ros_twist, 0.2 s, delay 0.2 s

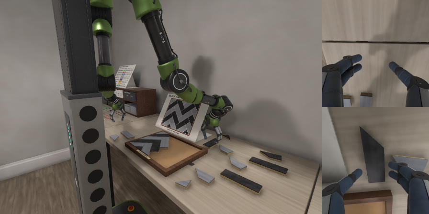R 523 -258 842, 0 -3 -100, 3 -100 3, 57, tips 0 -38 145, 12 36 146, -12 37 146. L 227 445 860, -3 0 -100, 100 -6 -3, 59, tips 0 39 146, 12 -38 146, -12 -38 146. Base. Camera -252 -744 1235, 61 77 -21, 78 -62 -1

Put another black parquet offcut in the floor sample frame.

right_twist: {linear: {x: 0.005, y: 0.000, z: -0.042}, angular: {x: 0.00, y: 0.00, z: 0.00}}
right_gripper: {position: 0.057}
right_thumb: {thumb_x: 0.000, thumb_y: 0.000, thumb_z: 0.000}
right_index: {index_x: 0.000, index_y: 0.000, index_z: 0.000}
right_middle: {middle_x: 0.000, middle_y: 0.000, middle_z: 0.000}
left_twist: {linear: {x: 0.000, y: 0.000, z: 0.000}, angular: {x: 0.00, y: 0.00, z: 0.00}}
left_gripper: {position: 0.060}
left_thumb: {thumb_x: 0.000, thumb_y: 0.000, thumb_z: 0.000}
left_index: {index_x: 0.000, index_y: 0.000, index_z: 0.000}
left_middle: {middle_x: 0.000, middle_y: 0.000, middle_z: 0.000}
cmd_vel: {linear: {x: 0.000, y: 0.000}, angular: {z: 0.00}}
